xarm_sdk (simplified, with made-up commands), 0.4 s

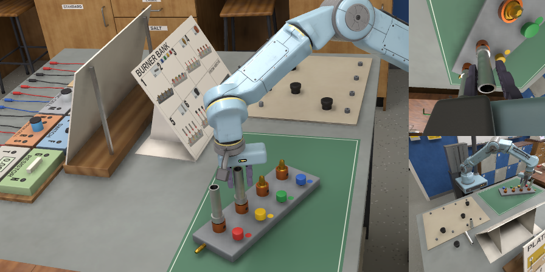R 584 345 110, 0 0 -100, -95 -31 0, 31. Base. Camera 261 1320 860, 31 -80 -52, -95 -30 -11
arm.set_servo_cartesian([584.0, 345.1, 109.8, -179.9, 0.2, -71.8])
arm.set_gripper_position(368)
base.move(0.0, 0.0, 0.0)

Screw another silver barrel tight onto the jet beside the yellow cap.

arm.set_servo_cartesian([581.7, 348.1, 108.8, -179.9, 0.2, -54.2])
